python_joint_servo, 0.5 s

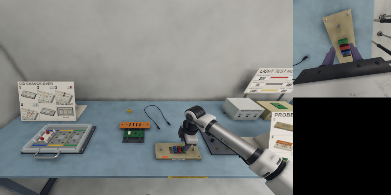R joints 92 93 -89 124 -87 89 -58, 585 -199 73, 0 0 -100, -100 0 0, 46. Torso joints 680. Base. Camera 258 2 609, 82 2 -57, 2 -100 0
arm.servo_j([1.608, 1.625, -1.553, 2.170, -1.519, 1.557, -1.004])
arm.gripper.move(0.046)
torso.move(0.680)
base.move(0.000, 0.000, 0.000)

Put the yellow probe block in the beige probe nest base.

arm.servo_j([1.293, 1.649, -1.541, 2.042, -1.489, 1.566, -0.531])
arm.gripper.move(0.050)
torso.move(0.681)
